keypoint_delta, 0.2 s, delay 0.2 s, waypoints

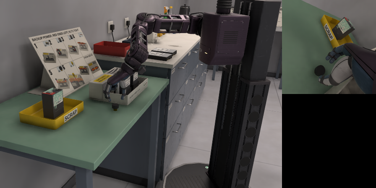R -88 427 1077, 0 100 0, -96 0 -29, 42, tips 13 12 105, 20 66 105, 5 67 105, -8 34 55, -18 32 50. Base. Camera 484, 1 35 94, 100 -4 0

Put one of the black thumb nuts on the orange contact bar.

R501521499505500502497500500t500499500i499501500m500501500r500500500l500500500 B500499500
